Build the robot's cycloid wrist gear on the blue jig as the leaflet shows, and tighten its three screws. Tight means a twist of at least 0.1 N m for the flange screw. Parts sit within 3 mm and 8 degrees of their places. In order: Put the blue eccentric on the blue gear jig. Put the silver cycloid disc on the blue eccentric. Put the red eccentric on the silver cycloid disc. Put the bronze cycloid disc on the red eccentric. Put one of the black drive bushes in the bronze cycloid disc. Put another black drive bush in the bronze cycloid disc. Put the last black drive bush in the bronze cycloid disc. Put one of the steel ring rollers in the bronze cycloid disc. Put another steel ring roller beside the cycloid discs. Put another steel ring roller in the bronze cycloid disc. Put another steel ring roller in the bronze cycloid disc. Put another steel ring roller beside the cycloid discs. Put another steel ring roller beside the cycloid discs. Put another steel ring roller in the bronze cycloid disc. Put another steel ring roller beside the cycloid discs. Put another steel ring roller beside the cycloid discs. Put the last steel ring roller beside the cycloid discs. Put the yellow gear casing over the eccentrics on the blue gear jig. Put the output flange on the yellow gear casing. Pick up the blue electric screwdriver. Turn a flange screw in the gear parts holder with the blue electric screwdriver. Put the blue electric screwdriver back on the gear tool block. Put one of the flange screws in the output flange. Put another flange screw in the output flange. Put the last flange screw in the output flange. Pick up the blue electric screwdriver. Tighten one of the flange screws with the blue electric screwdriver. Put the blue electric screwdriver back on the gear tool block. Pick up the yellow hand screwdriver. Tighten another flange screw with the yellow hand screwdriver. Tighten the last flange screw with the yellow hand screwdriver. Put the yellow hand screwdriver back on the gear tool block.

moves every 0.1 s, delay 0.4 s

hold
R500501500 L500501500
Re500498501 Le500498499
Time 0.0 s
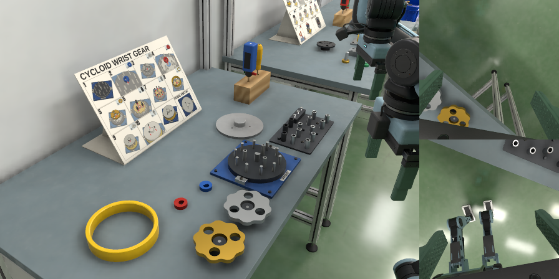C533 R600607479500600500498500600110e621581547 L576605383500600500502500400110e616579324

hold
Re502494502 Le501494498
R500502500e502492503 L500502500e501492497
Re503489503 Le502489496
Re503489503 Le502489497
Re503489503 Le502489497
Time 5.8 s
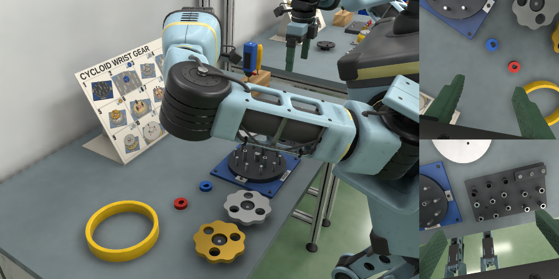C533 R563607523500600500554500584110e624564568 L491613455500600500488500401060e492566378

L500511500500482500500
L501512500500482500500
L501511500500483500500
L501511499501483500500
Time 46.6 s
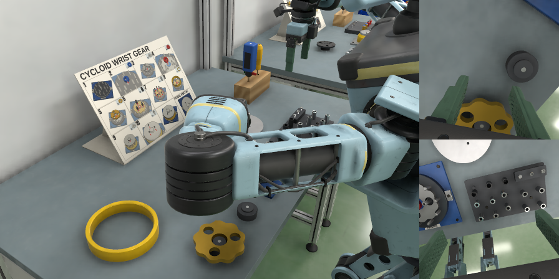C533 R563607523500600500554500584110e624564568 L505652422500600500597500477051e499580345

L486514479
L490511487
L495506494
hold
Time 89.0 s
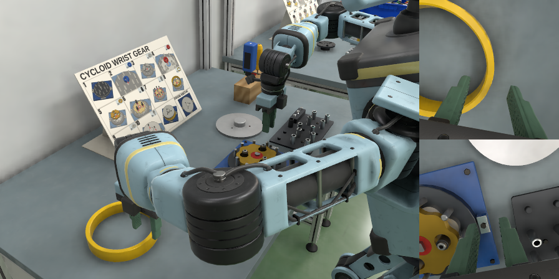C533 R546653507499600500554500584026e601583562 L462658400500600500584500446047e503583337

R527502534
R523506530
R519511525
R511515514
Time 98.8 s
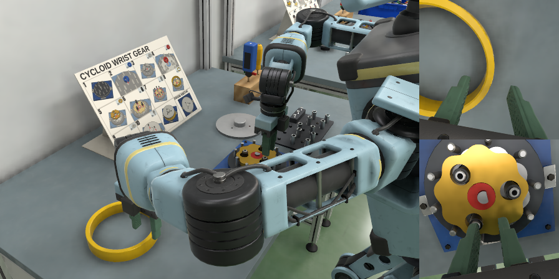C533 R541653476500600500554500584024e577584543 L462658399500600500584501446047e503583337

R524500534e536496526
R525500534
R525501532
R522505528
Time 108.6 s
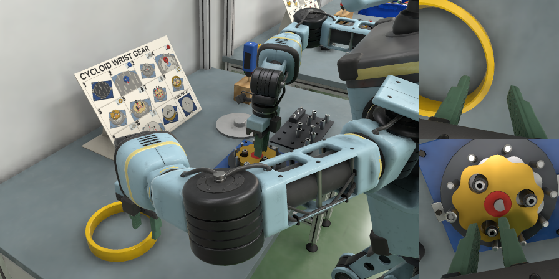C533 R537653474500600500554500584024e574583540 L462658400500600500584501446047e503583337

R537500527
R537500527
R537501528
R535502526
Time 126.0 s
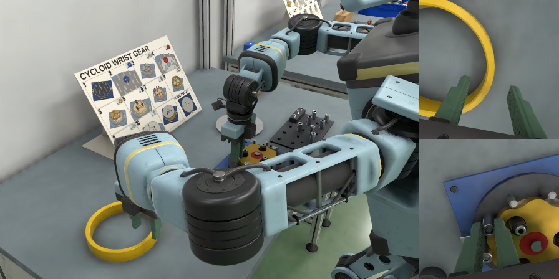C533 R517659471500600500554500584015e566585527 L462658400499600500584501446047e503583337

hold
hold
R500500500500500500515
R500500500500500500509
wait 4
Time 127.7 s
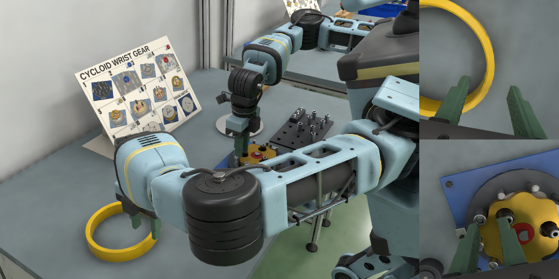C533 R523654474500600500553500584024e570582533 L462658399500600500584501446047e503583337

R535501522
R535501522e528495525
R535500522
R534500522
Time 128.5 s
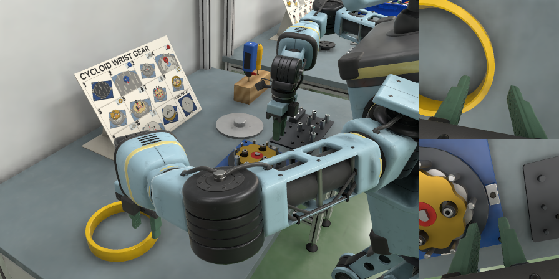C533 R553653494500600500554500584024e593579557 L462658400500600500584500446047e503583337

R536500523
R533502522
R528508518
R521513513
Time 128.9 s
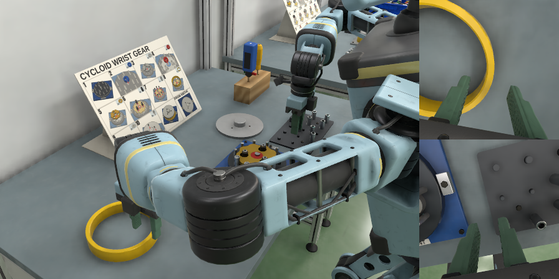C533 R568653503500600500553500585024e609578565 L462658400500600500584501446047e503583337

R511516507
R503514502e501505501
R500508500
hold
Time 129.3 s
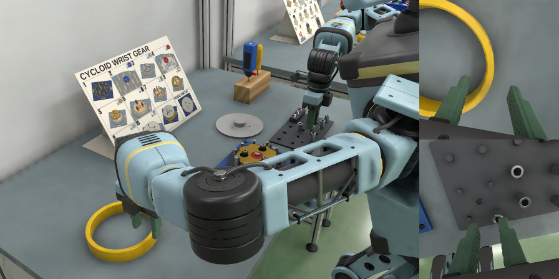C533 R580657511500600500553500585024e625581570 L462658400499600500584501446047e503583337

hold
R500502500
R500504500
R500506499
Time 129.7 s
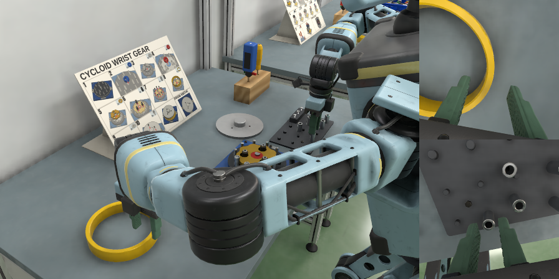C533 R581660512500600500553500585024e625582571 L462658400500600500584500446047e503583337

R501507499
R501506500
R500505500
hold
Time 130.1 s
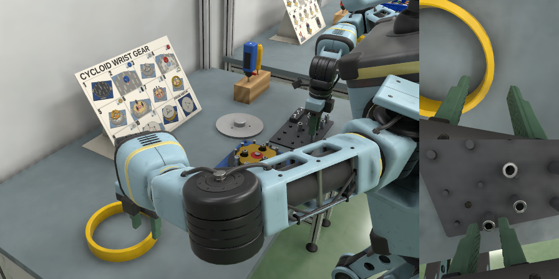C533 R581662512500600500553500584024e625583571 L462658400499600500584501446047e503583337

hold
hold
R500500500500500500476
hold
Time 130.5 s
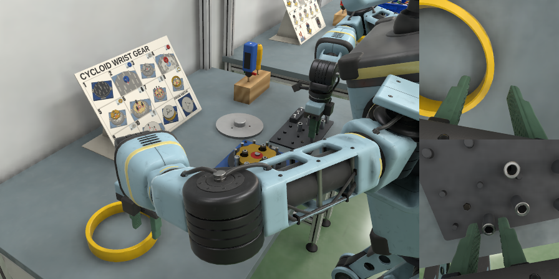C533 R581664512500600500554500584024e624585570 L462658400499600500584500446047e503583337

hold
hold
hold
hold
R500492500
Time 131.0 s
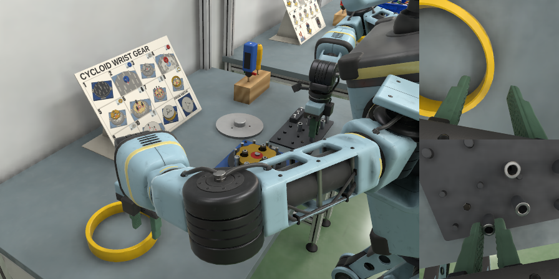C533 R581664512500600500554500584015e624585570 L462658400500600500584501446047e503583337

R500484500
R500475500
R499470499
R493470490e490480497
R484475480
R476485473
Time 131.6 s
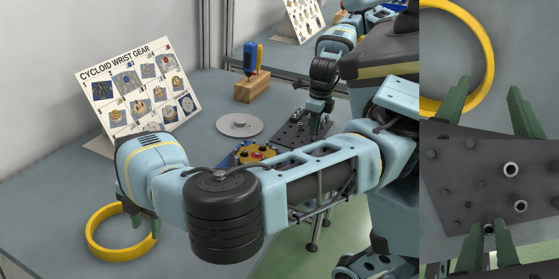C533 R581659512500600500554500584015e626581571 L462658400500600500584500446047e503583337

R472495469e451493484
R472499468
R473499467
R473499467499500501500
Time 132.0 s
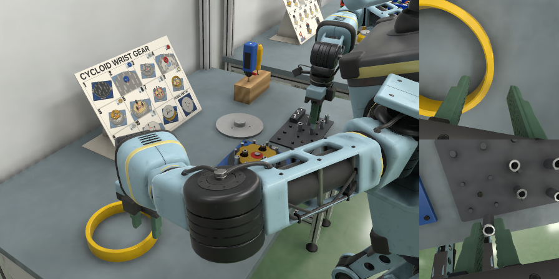C533 R577647506500600500554500584015e615575567 L462657400499600500584501446047e503583337

R472500467e461499474
R472499466
R473499466
R473499466
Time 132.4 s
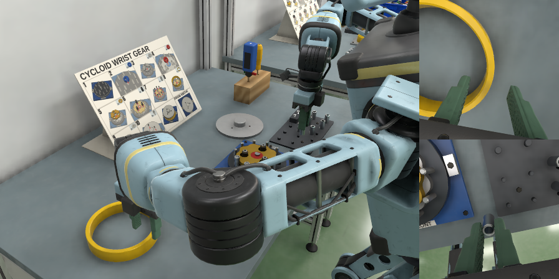C533 R565647492501600500554499584015e595574558 L462658400499600500584501446047e503583337

R473499468
R475501470
R479505474e480502474
R488511485
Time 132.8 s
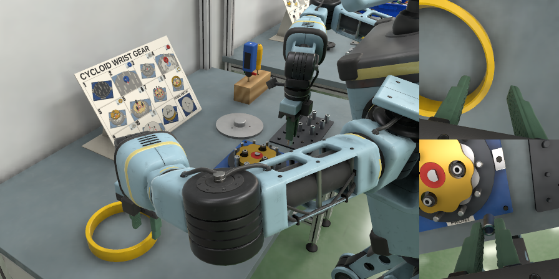C533 R553647477501600500554500584015e580574545 L462658400499600500584500446047e503583337

R496513495
R500509500
hold
hold
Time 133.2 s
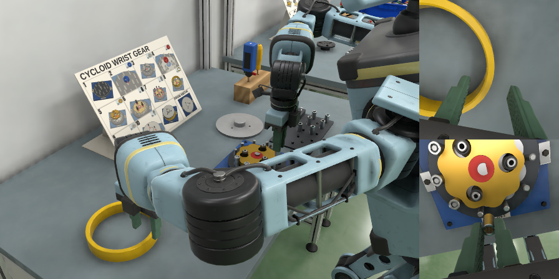C533 R543648465500600500554500584015e571576534 L462658400499600500584501446047e503583337

R500500500
hold
hold
R500500500
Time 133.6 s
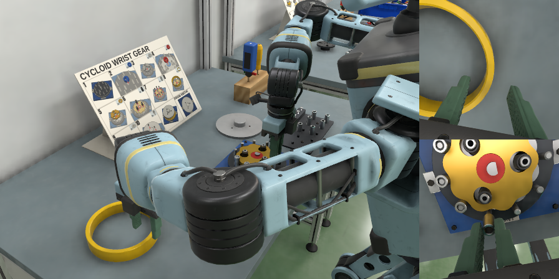C533 R543651464500600500554500584015e571577534 L462658400499600500584501446047e503583337

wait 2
R500502500
R500503500
R500503500
R500502500
R500503500
R500503500
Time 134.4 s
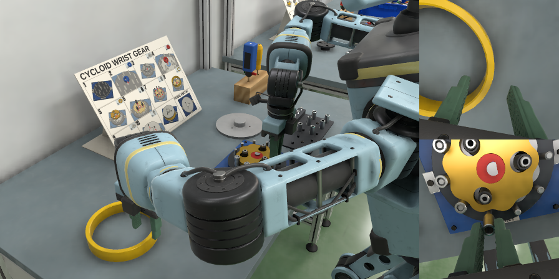C533 R543652464500600500554500584015e571578534 L462658400500600500584500446047e503583337

R500504499
R500504500
R500504500
R500504500
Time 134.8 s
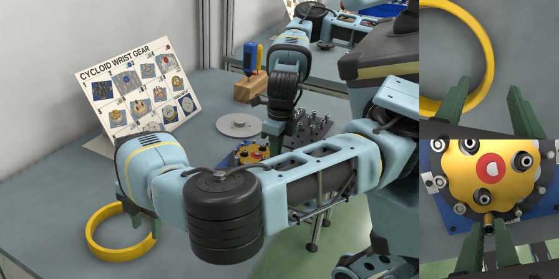C533 R543653464500600500554500584015e571578534 L462658400500600500584500446047e503583337

R500505500
R500505500
R500505500
R500505500
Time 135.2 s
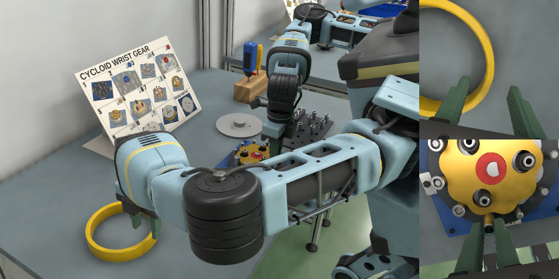C533 R543655464500600500554500584015e570579533 L462658400499600500584501446047e503583337

R501505499
R501505499
R501505500
R501504500
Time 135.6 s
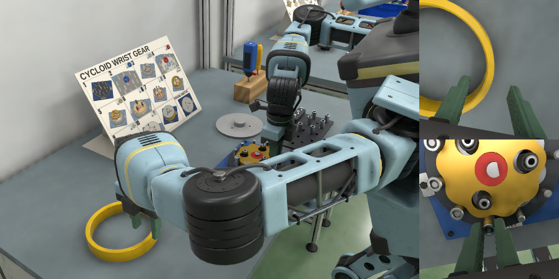C533 R543657464500600500554500584015e570581533 L462658400499600500584501446047e503583337

hold
hold
R501501500500500500514
R501501500500500500509
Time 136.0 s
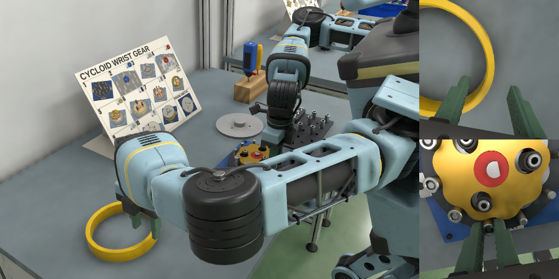C533 R543659464500600500554500584015e570582533 L462658400500600500584500446047e503583337

hold
hold
hold
hold
R499499501
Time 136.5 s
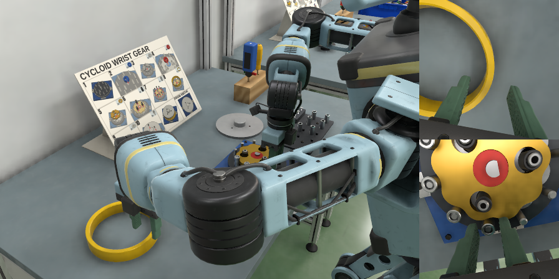C533 R543659464500600500554500584024e570582533 L462658400500600500584500446047e503583337

R500493501
R501486503
R506486512
R512490522
R517494532
R519497537
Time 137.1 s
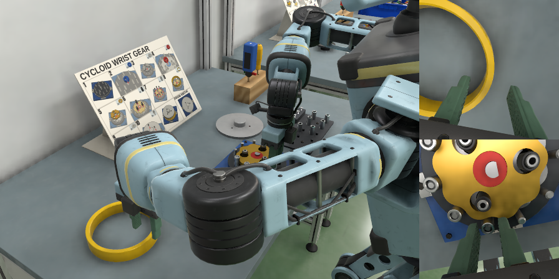C533 R543656465500600500554500584024e571580534 L462658400500600500584500446047e503583337

R519500539e530494531
R519500539
R519500539
R518499539
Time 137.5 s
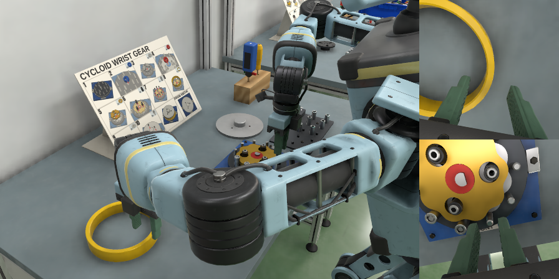C533 R550653478499600500554501584024e580578546 L462658400500600500584501446047e503583337

R519501538
R519502538e540498521
R519501539
R519500540
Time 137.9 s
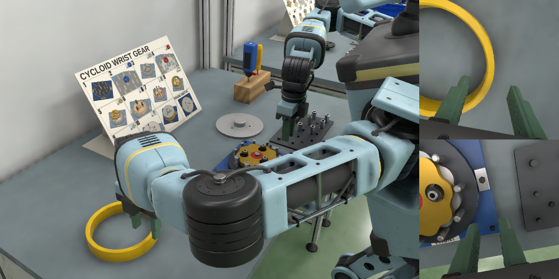C533 R558653495499600499554501584024e596577559 L462657400499600500584501446047e503584336

R520500541
R520501539
R517505534e538502507
R513510527
